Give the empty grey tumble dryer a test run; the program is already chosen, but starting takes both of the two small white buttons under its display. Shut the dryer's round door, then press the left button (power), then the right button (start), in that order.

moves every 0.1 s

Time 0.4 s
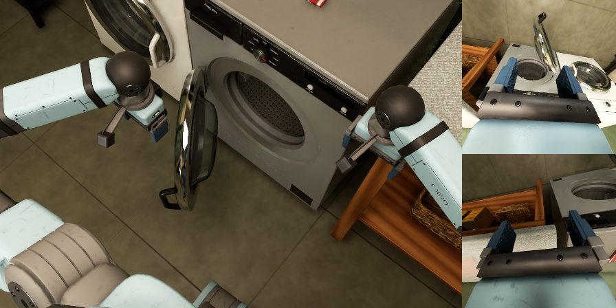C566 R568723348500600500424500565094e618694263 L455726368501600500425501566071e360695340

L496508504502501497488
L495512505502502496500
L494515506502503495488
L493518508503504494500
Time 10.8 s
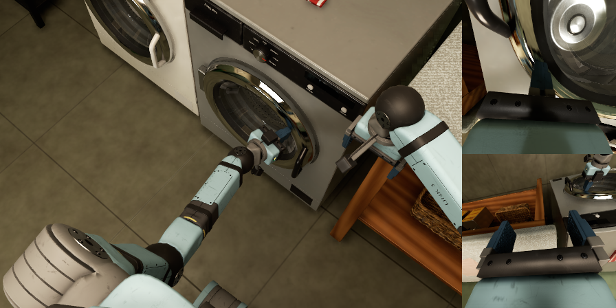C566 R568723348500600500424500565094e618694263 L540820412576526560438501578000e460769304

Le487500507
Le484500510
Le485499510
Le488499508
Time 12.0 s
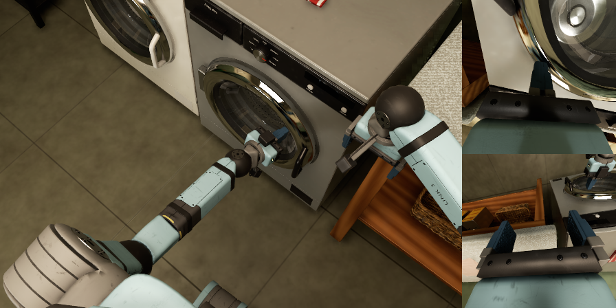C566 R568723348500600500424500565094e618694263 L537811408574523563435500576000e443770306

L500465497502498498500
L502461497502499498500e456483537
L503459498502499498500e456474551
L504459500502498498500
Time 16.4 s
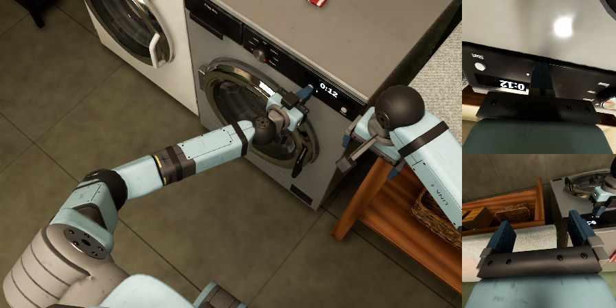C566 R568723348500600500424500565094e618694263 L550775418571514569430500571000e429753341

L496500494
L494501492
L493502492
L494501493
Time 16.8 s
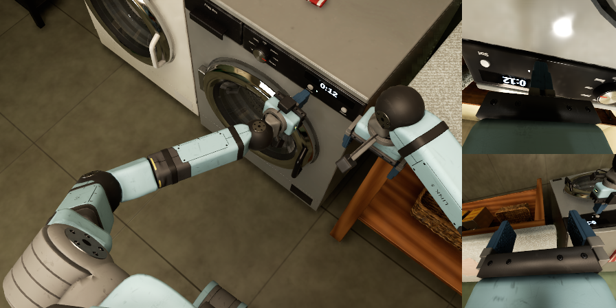C566 R568723348500600500424500565094e618694263 L547775415571514569430500571000e426753340

L496499495
L498499498
hold
hold
L502500498
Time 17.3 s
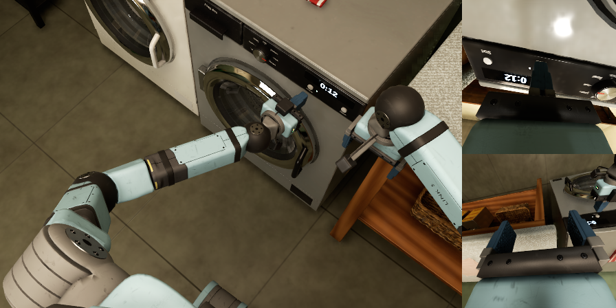C566 R568723348500600500424500565094e618694263 L546775414571514569430500571000e424753340

L506500495
L510500491
L514500487
L518500484
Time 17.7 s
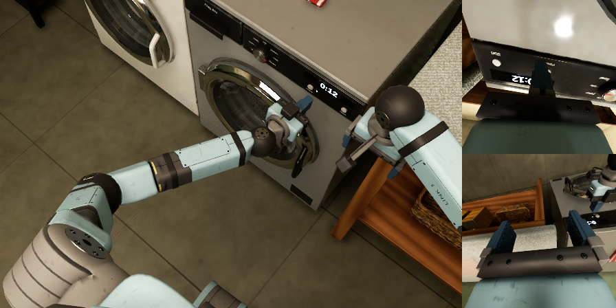C566 R568723348500600500424500565094e618694263 L550775410571514569430500571000e426754339

L521500482e516508492
L522500482
L522499481
L521499484
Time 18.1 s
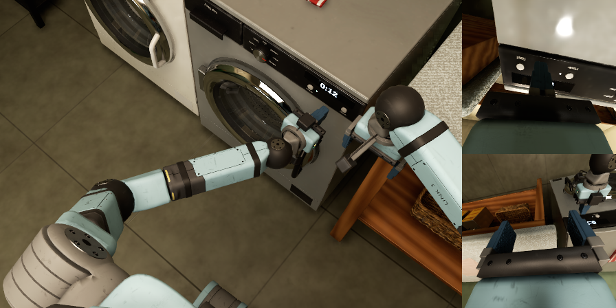C566 R568723348500600500424500565094e618694263 L560775402571514569430500571000e433757336

L518500487
L513500491
L508499495
L504499498
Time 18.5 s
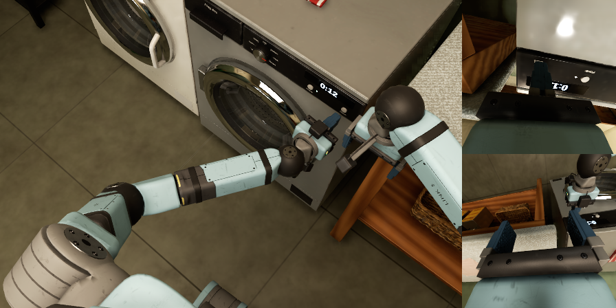C566 R568723348500600500424500565094e618694263 L566775398571514569430500571000e438758335

hold
hold
L501500500
L502500502
L503501504
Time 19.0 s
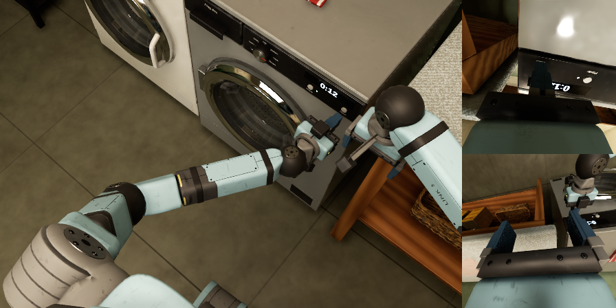C566 R568723348500600500424500565094e618694263 L566774398571514569430500571000e439757335

L503501504
L503501504
L503501504
L503501503
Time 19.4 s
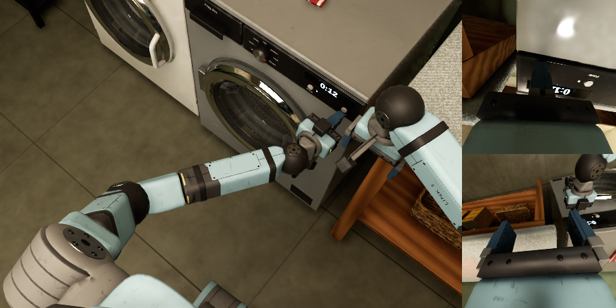C566 R568723348500600500424500565094e618694263 L568775400571514569430500572000e441757336

L502500504
L502500504
L502500502
L502500501
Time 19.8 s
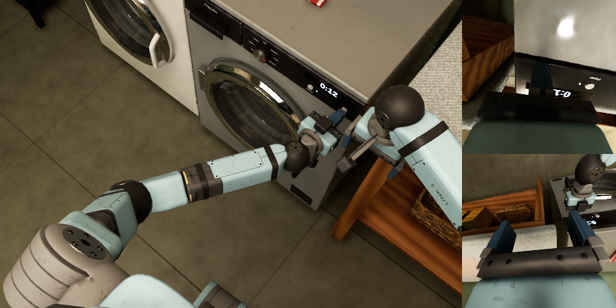C566 R568723348500600500424500565094e618694263 L569775401571514569430500571000e442757336

L502500502
L503500502
L502500502
L503500503
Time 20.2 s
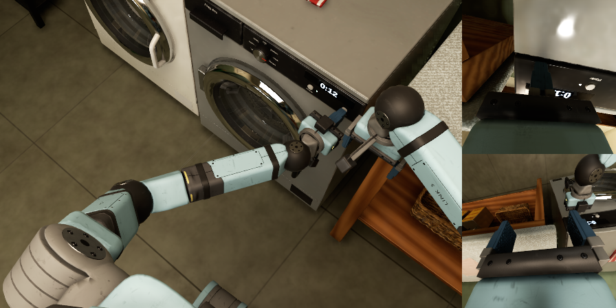C566 R568723348500600500424500565094e618694263 L569775402571514569430500571000e443757336

hold
L500500500
L500500500500500500500
hold
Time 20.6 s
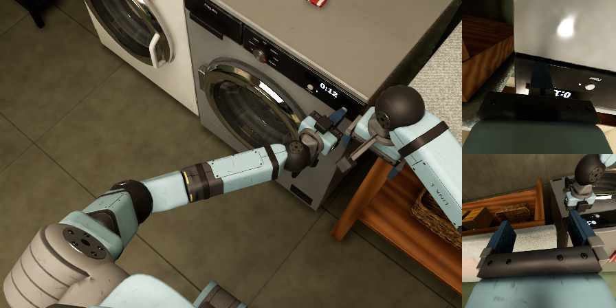C566 R568723348500600500424500565094e618694263 L569775402571514569430500571000e443757336

hold
hold
hold
L498501498
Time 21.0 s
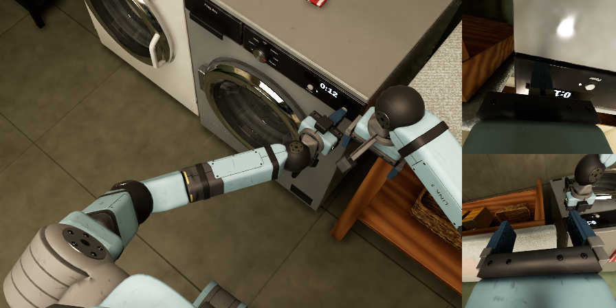C566 R568723348500600500424500565094e618694263 L569775402571514569430500571000e443757336

L495501495
L494500493
L494500492
L494500493
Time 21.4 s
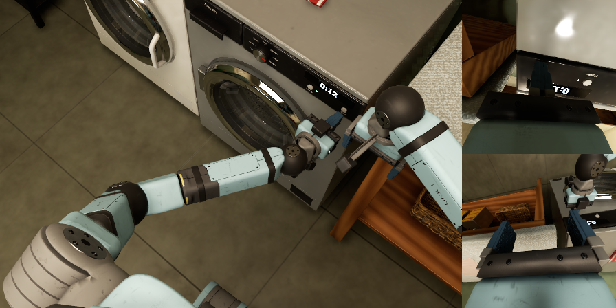C566 R568723348500600500424500565094e618694263 L567775399571514569430500571000e440758335

L495500494
hold
hold
hold
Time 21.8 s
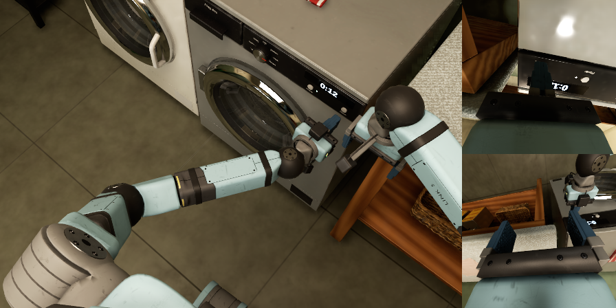C566 R568723348500600500424500565094e618694263 L565775397571514569430500571000e438758335

hold
hold
hold
hold
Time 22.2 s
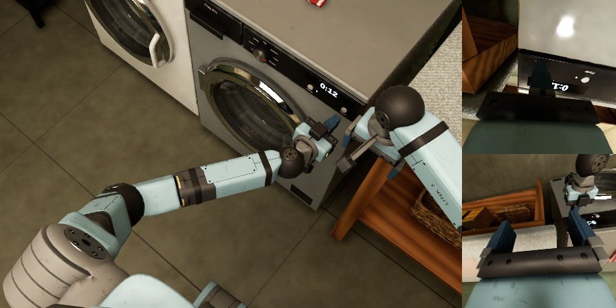C566 R568723348500600500424500565094e618694263 L565775397571514569430500571000e438758335

hold
hold
hold
hold
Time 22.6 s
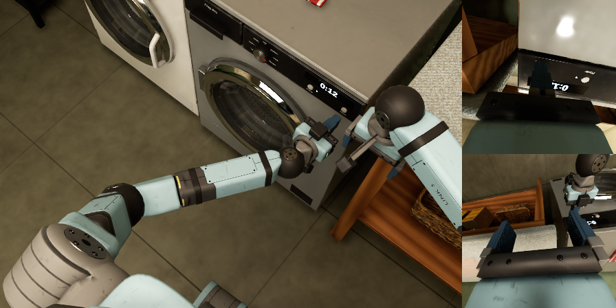C566 R568723348500600500424500565094e618694263 L565775397571514569430500571000e438758335

hold
hold
hold
hold
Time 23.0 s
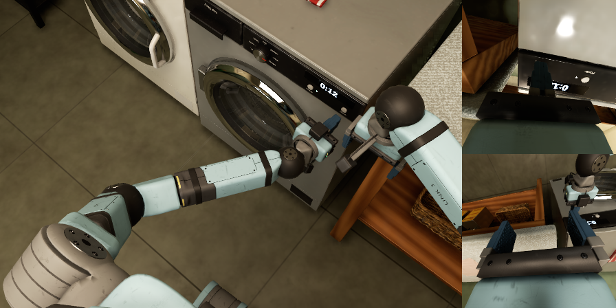C566 R568723348500600500424500565094e618694263 L565775397571514569430500571000e438758335

hold
hold
hold
hold
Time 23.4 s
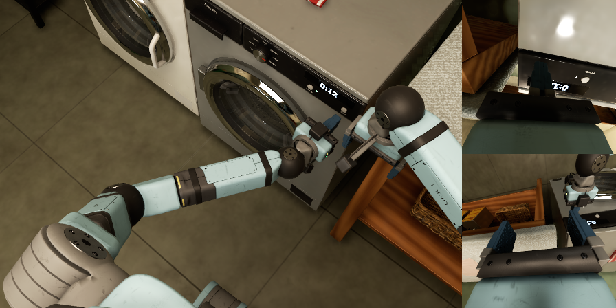C566 R568723348500600500424500565094e618694263 L565775397571514569430500571000e438758335

hold
hold
hold
hold
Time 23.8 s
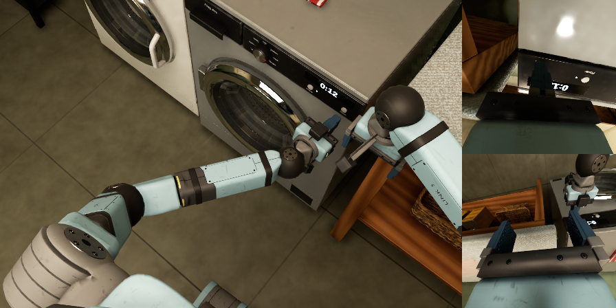C566 R568723348500600500424500565094e618694263 L565775397571514569430500571000e438758335

hold
hold
hold
hold
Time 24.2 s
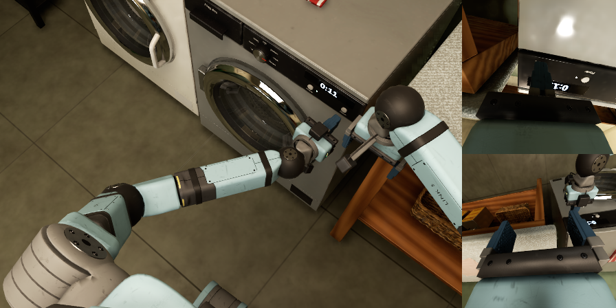C566 R568723348500600500424500565094e618694263 L565775397571514569430500571000e438758335

hold
hold
hold
hold
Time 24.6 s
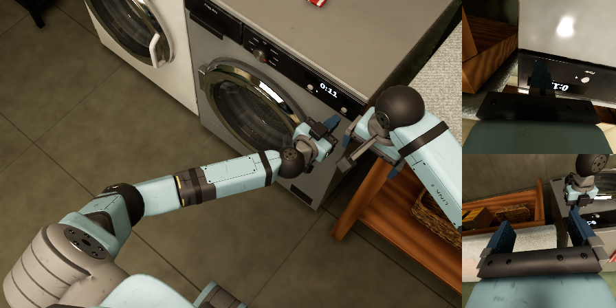C566 R568723348500600500424500565094e618694263 L565775397571514569430500571000e438758335

hold
hold
hold
hold
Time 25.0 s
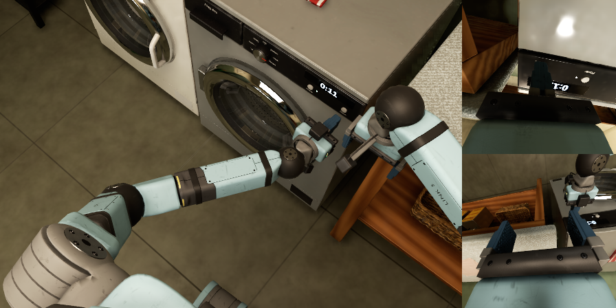C566 R568723348500600500424500565094e618694263 L565775397571514569430500571000e438758335

hold
hold
hold
hold
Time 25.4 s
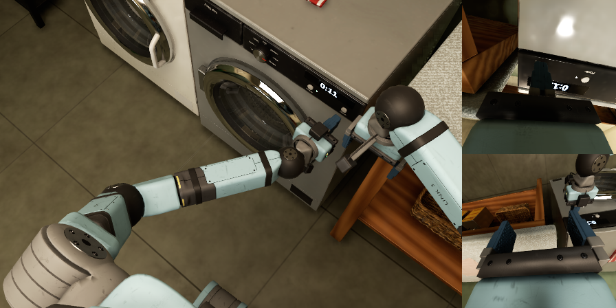C566 R568723348500600500424500565094e618694263 L565775397571514569430500571000e438758335

hold
hold
hold
hold
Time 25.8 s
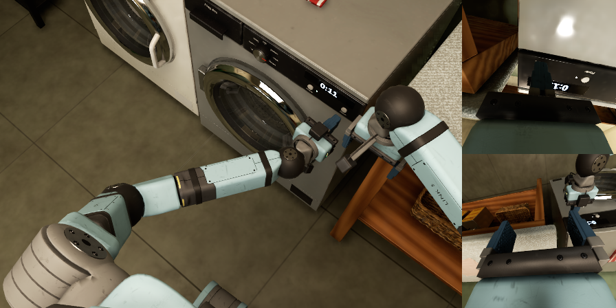C566 R568723348500600500424500565094e618694263 L565775397571514569430500571000e438758335

hold
hold
hold
hold
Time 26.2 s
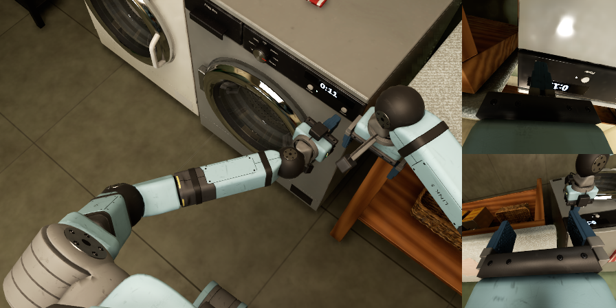C566 R568723348500600500424500565094e618694263 L565775397571514569430500571000e438758335

hold
hold
hold
hold
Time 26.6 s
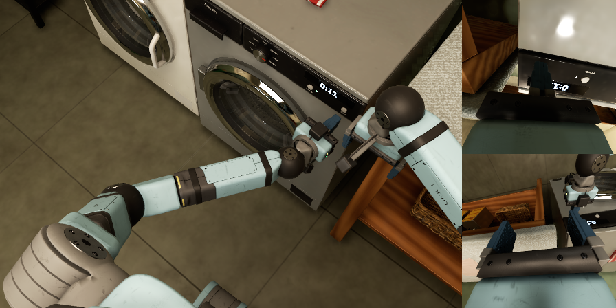C566 R568723348500600500424500565094e618694263 L565775397571514569430500571000e438758335

hold
hold
hold
hold
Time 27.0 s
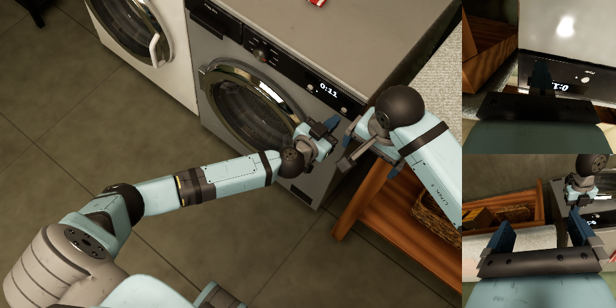C566 R568723348500600500424500565094e618694263 L565775397571514569430500571000e438758335

hold
hold
hold
hold
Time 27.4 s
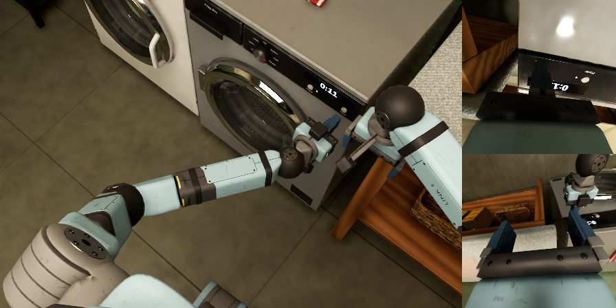C566 R568723348500600500424500565094e618694263 L565775397571514569430500571000e438758335

hold
hold
hold
hold
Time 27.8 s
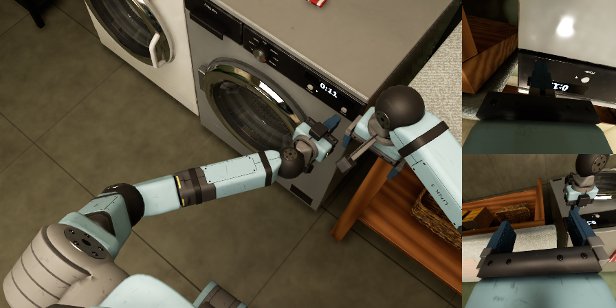C566 R568723348500600500424500565094e618694263 L565775397571514569430500571000e438758335

hold
hold
hold
hold
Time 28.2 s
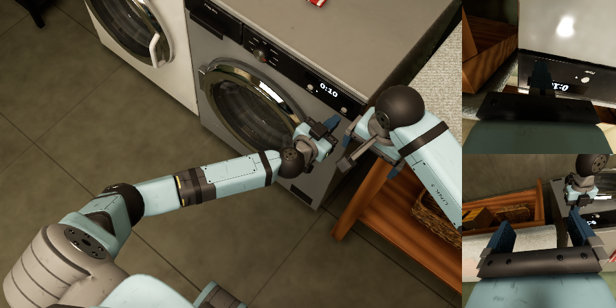C566 R568723348500600500424500565094e618694263 L565775397571514569430500571000e438758335

hold
hold
hold
hold
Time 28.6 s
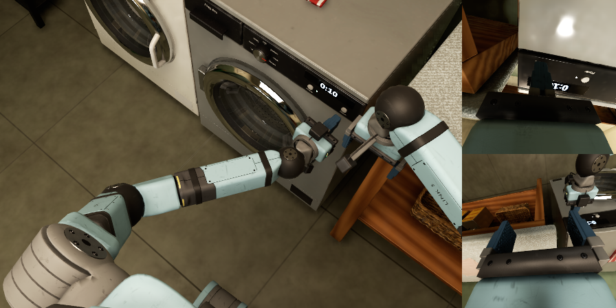C566 R568723348500600500424500565094e618694263 L565775397571514569430500571000e438758335

hold
hold
hold
hold
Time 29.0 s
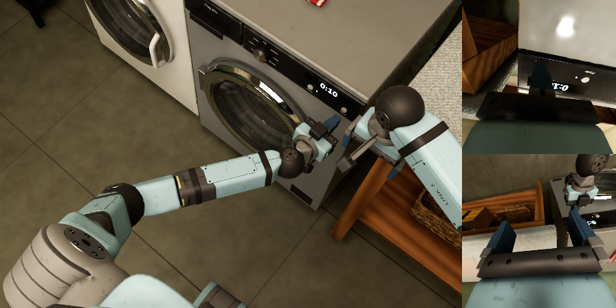C566 R568723348500600500424500565094e618694263 L565775397571514569430500571000e438758335

hold
hold
hold
L498500498
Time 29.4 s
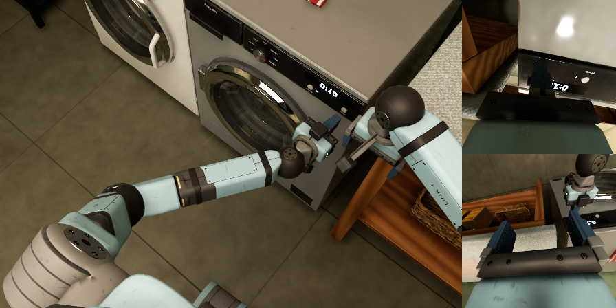C566 R568723348500600500424500565094e618694263 L565775397571514569430500571000e438758335

L496499495
L492499492
L488499490500500500524
L483500488
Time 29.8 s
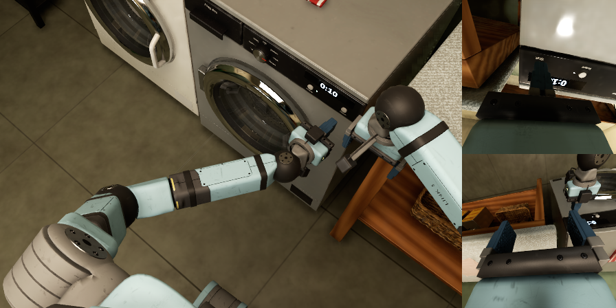C566 R568723348500600500424500565094e618694263 L562775394571514569430500571000e434758334

L479500486500500500540
L474499485500500500540
L470498485500500500540e469500489
L468498486500500500526
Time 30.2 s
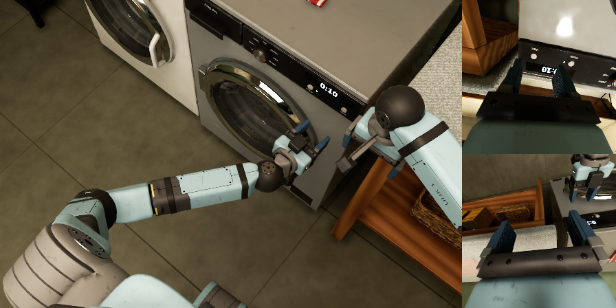C566 R568723348500600500424500565094e618694263 L551774388571514569430500571065e421758331

L467498487500500499529
L466497490
L468497492
L472497494
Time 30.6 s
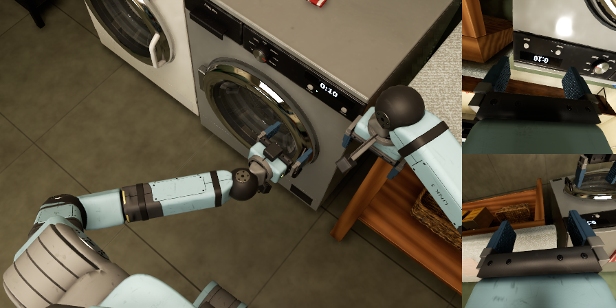C566 R568723348500600500424500565094e618694263 L536773383571514569430500571094e406755327

L476497496
L483498496
L490500497
L496500499
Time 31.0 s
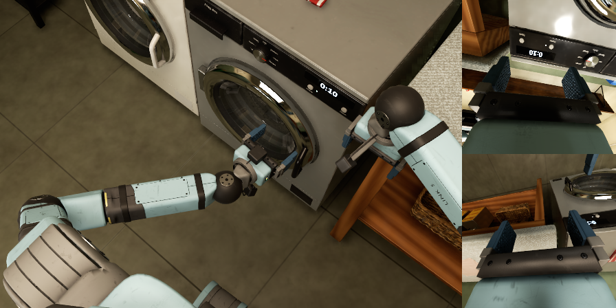C566 R568723348500600500424500565094e618694263 L528772381571514569430500571094e399752326

hold
L500500500
hold
hold
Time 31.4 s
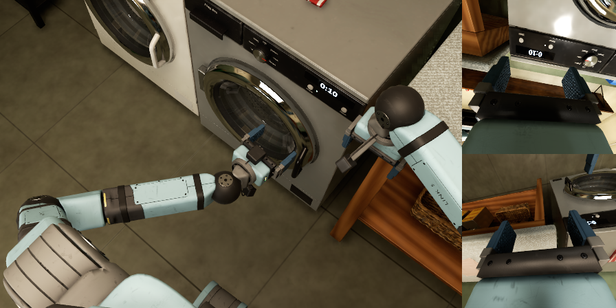C566 R568723348500600500424500565094e618694263 L528772381571514569430500571094e398752326

hold
hold
hold
hold
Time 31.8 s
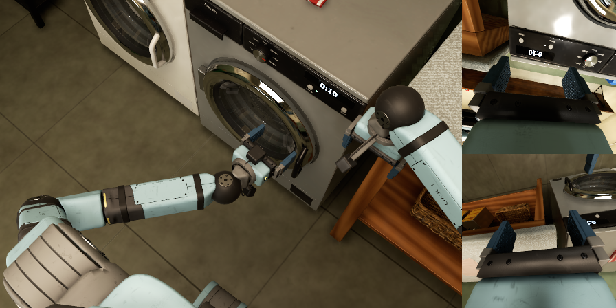C566 R568723348500600500424500565094e618694263 L528772381571514569430500571094e398752326

hold
hold
hold
hold
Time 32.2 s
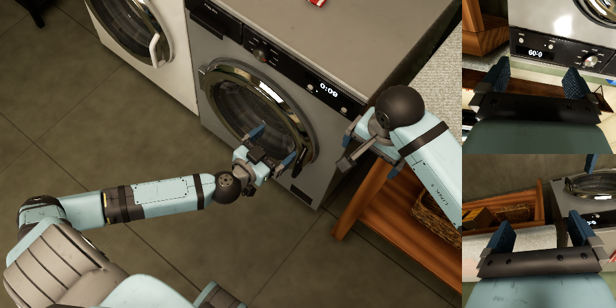C566 R568723348500600500424500565094e618694263 L528772381571514569430500571094e398752326

hold
hold
hold
hold
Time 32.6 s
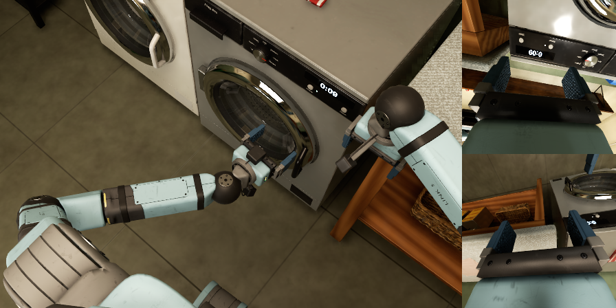C566 R568723348500600500424500565094e618694263 L528772381571514569430500571094e398752326

done
